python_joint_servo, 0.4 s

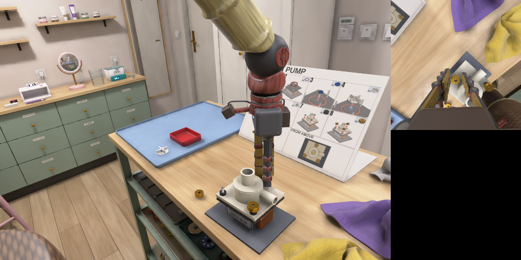R joints 7 21 30 86 0 43 38, 628 -77 101, 1 0 -100, -71 -70 -1, 31. Torso joints 255. Camera 209 -385 466, 54 73 -42, 77 -63 -11
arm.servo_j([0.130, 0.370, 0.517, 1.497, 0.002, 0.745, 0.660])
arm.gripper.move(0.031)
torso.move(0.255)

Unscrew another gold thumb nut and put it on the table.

arm.servo_j([0.118, 0.372, 0.517, 1.492, -0.001, 0.746, 0.029])
arm.gripper.move(0.018)
